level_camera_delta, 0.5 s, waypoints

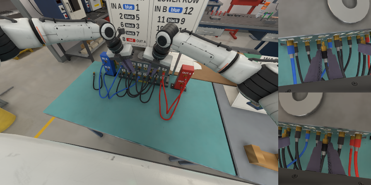R 69 374 442, -11 93 34, 94 21 -27, 15. L -50 375 475, 32 92 21, 93 -26 -27, 15. Base. Head 10 52. Camera 1367, 0 79 62, 100 0 0

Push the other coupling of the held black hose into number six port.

R500500500500500500485 L502500508500500500485 B500500500 E500500
